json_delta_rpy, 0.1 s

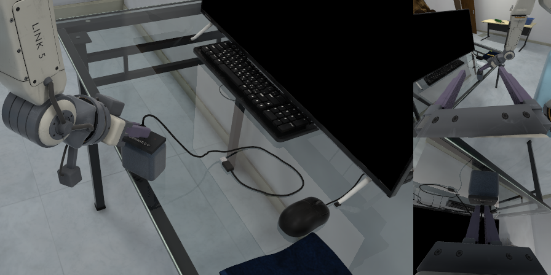R 720 49 107, 65 40 -64, -53 85 0, 9. L 505 271 386, 62 -71 -34, -74 -67 5, 80. Camera 529 -484 601, 39 64 -67, 88 -46 8

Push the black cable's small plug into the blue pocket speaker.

{"right": {"position": {"x": 0.1, "y": 0.1, "z": -1.8}, "grip": 0.00}}
